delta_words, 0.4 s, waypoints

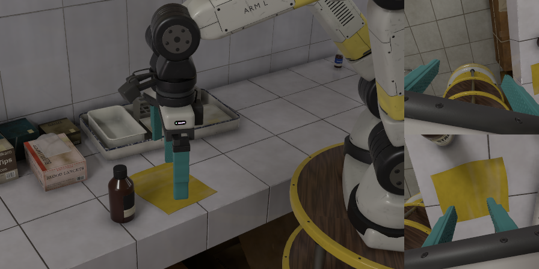R -80 698 1248, 0 100 0, -65 0 76, 54. L -37 549 862, 0 100 0, -18 0 98, 110. Camera 841, 1 48 88, 100 -2 0

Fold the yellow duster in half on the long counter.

R right 9 down 129 away 7 ccw 5 L right 0
